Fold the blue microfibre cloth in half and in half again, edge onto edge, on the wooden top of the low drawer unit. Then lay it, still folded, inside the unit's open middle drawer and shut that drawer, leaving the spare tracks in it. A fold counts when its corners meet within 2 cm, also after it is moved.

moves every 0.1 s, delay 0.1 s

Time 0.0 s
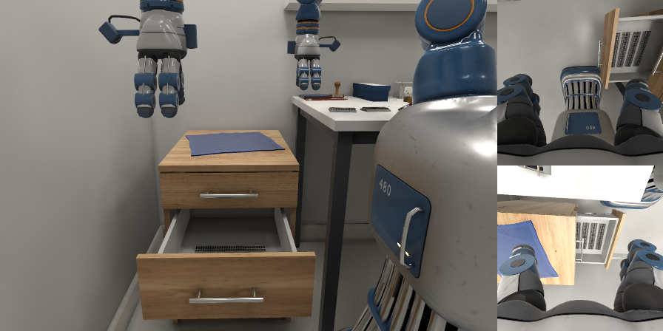C517 R534509471500600500503500400115t500428616i515570617m485570617e587403449 L466512370500600500497500600115t500572616i515429617m485429617e532427342

hold
R498500501500502500500
R496501503500504500500
R491503506500508500500
R486505510500513500500
R483506512500516500500
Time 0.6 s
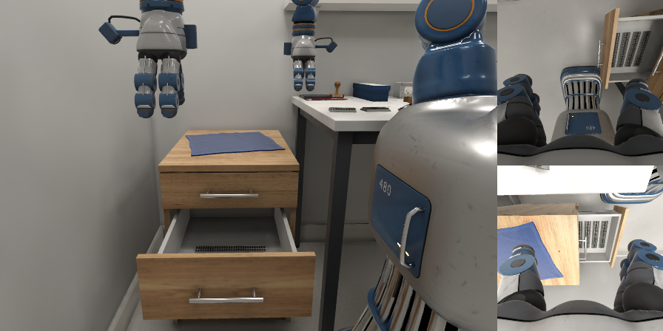C517 R531510473500600500496500400115t500428616i515570617m485570617e584404450 L466512370500600500497500600115t500572616i515429617m485429617e532428342

R482506513500517500500
R481506513500517500500
R481506514500517500500
R481506514500518500500
R481506513501518501500
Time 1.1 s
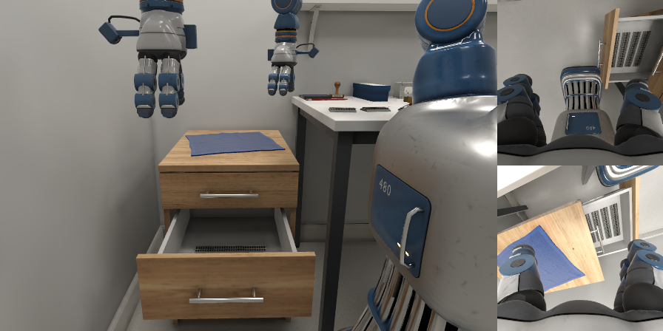C517 R521514480500600500465500406115t500428616i515570617m485570617e574409455 L466512370500600500497500600115t500572616i515429617m485429617e532427342

R480507513501517501500
R480507513500517500500
R481506514500518500500
R482506514500518500500
R481506513500517500500
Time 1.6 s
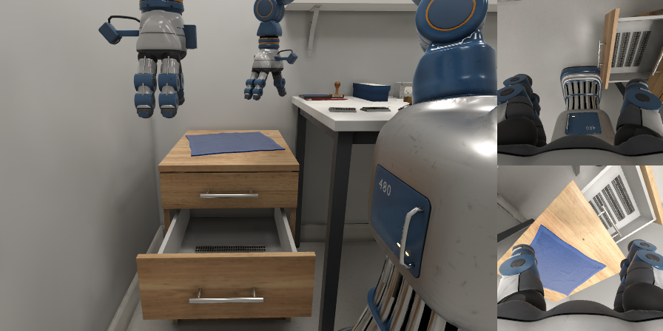C517 R509518488500600500432500427115t500428616i515570617m485570617e564415460 L466512370500600500497500600115t500572616i515429617m485429617e532427342

R480506513500517500500
R481506513500518500500
R481506513501518500500
R481507513501517501500
R481507514500517501500
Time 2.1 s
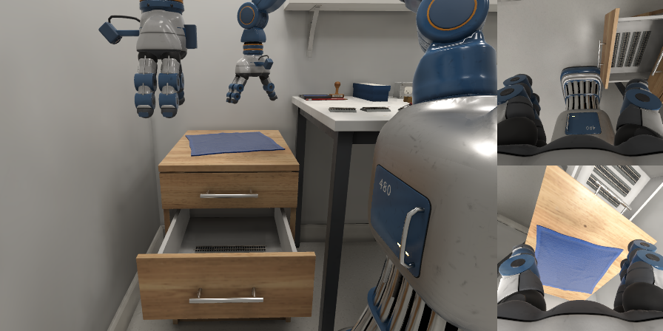C517 R498521495500600500411500454115t500428616i515570617m485570617e554423462 L466512370500600500497500600115t500572616i515429617m485429617e532427342

R481506514500518500500
R481506513500518500500
R481506512500517500500
R483506513501516500500
R486505510501512501500
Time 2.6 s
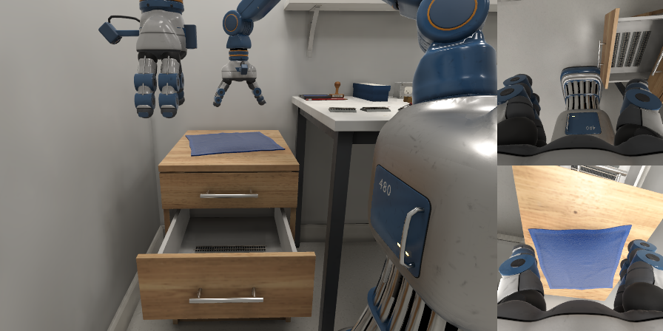C517 R487525503500600500401500486115t500428616i515570617m485570617e544433464 L466512370500600500497500600115t500572616i515429617m485429617e532427342

R490503506500508501500
R495501504500505500500
hold
hold
hold
hold
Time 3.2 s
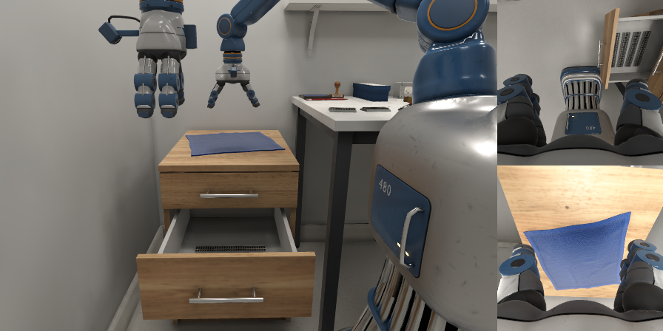C517 R483526505500600500400500497115t500428616i515570617m485570617e540438465 L466512370500600500497500600115t500572616i515429617m485429617e532428342

R501507504500498500500
R501517508500496500500
R501530513500494500500
R501539517500492500500
R502543519500491501500
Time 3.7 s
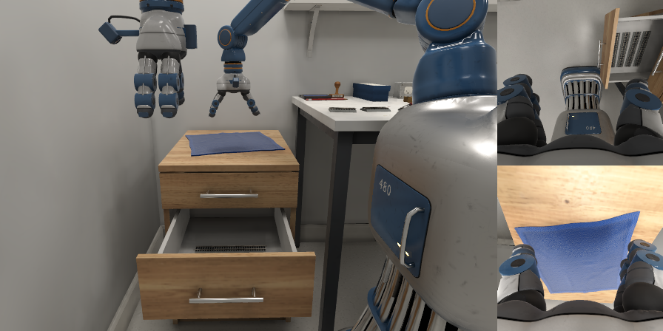C517 R484536510500600500401500490115t500428616i515570617m485570617e538444468 L466512370500600500497500600115t500572616i515429617m485429617e532427342

R502544519500490501500
R502540516500491500500
R501535513500493500500
R501527508
R501520503
